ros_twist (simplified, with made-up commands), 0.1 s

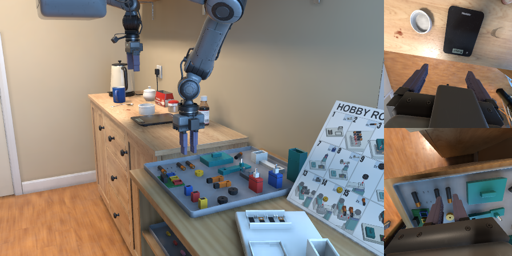R 325 -156 63, 0 0 -100, 100 7 0, 25. L 319 473 283, 0 0 -100, 0 -100 0, 94. Base. Camera -132 -1178 441, 40 88 -26, 91 -42 0

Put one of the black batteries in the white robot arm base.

right_twist: {linear: {x: -0.004, y: -0.005, z: -0.017}, angular: {x: 0.02, y: 0.02, z: -0.13}}
right_gripper: {position: 0.025}
left_twist: {linear: {x: 0.000, y: 0.000, z: 0.000}, angular: {x: 0.00, y: 0.00, z: 0.00}}
left_gripper: {position: 0.094}
cmd_vel: {linear: {x: 0.000, y: 0.000}, angular: {z: 0.00}}
